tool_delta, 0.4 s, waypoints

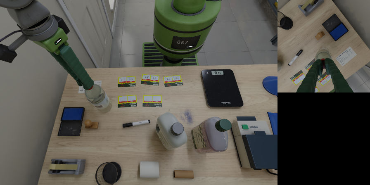R -220 415 247, 0 100 -1, -85 0 53, 7. Camera 681, -6 90 43, 100 6 0

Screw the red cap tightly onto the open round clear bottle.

R497499478500499502540
